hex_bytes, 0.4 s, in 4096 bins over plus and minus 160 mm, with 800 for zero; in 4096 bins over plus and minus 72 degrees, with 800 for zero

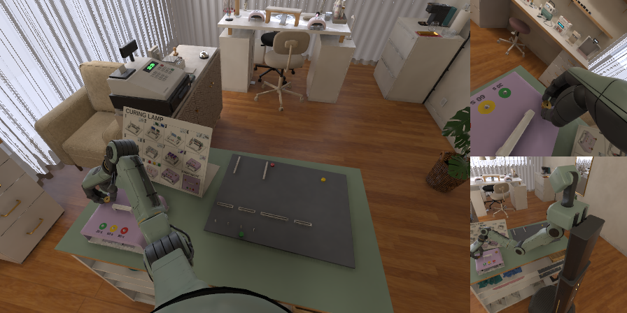R -467 705 470, -3 100 -1, -100 -3 5, 15, tips 19 40 147, 31 75 149, 8 74 149, -14 49 71. Base. Camera 816, 0 72 70, 100 0 0

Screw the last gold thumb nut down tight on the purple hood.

8198047FF7FC7E5B8DFC97F378983580C83781C80483581D80080B7DD800800800
